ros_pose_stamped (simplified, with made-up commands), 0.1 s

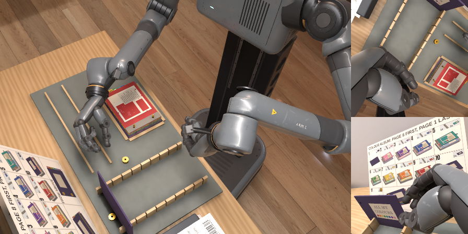R 573 -94 140, 29 83 -49, 96 -23 17, 15, tips 16 31 124, 25 63 125, 6 62 124, -13 40 67. L 432 85 257, -50 -79 -36, -34 -20 92, 5, tips 17 -36 124, 24 -58 124, 6 -58 124, -14 -58 121. Camera 903 357 1091, -47 -31 -83, -63 77 6
right_pose: {position: {x: 0.5727, y: -0.0939, z: 0.1396}, orientation: {x: -0.649, y: -0.567, z: -0.440, w: 0.252}}
right_gripper: {position: 0.0149}
right_thumb: {thumb_x: 0.0164, thumb_y: 0.0312, thumb_z: 0.1238}
right_index: {index_x: 0.0249, index_y: 0.0627, index_z: 0.1247}
right_middle: {middle_x: 0.0056, middle_y: 0.0624, middle_z: 0.1244}
right_ring: {ring_x: -0.0131, ring_y: 0.0402, ring_z: 0.0665}
left_pose: {position: {x: 0.4318, y: 0.0849, z: 0.2573}, orientation: {x: 0.768, y: -0.298, z: -0.107, w: 0.556}}
left_gripper: {position: 0.0054}
left_thumb: {thumb_x: 0.0167, thumb_y: -0.0358, thumb_z: 0.1236}
left_index: {index_x: 0.0245, index_y: -0.0576, index_z: 0.1243}
left_middle: {middle_x: 0.0056, middle_y: -0.0579, middle_z: 0.1245}
left_ring: {ring_x: -0.0135, ring_y: -0.0579, ring_z: 0.1213}

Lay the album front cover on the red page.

right_pose: {position: {x: 0.5896, y: -0.0854, z: 0.1359}, orientation: {x: -0.664, y: -0.524, z: -0.466, w: 0.261}}
right_gripper: {position: 0.0153}
right_thumb: {thumb_x: 0.0164, thumb_y: 0.0309, thumb_z: 0.1239}
right_index: {index_x: 0.0247, index_y: 0.0629, index_z: 0.1247}
right_middle: {middle_x: 0.0056, middle_y: 0.0626, middle_z: 0.1244}
right_ring: {ring_x: -0.0132, ring_y: 0.0405, ring_z: 0.0659}
left_pose: {position: {x: 0.4320, y: 0.0849, z: 0.2573}, orientation: {x: 0.768, y: -0.297, z: -0.107, w: 0.557}}
left_thumb: {thumb_x: 0.0173, thumb_y: -0.0364, thumb_z: 0.1232}
left_index: {index_x: 0.0243, index_y: -0.0570, index_z: 0.1245}
left_middle: {middle_x: 0.0056, middle_y: -0.0580, middle_z: 0.1245}
left_ring: {ring_x: -0.0139, ring_y: -0.0578, ring_z: 0.1213}
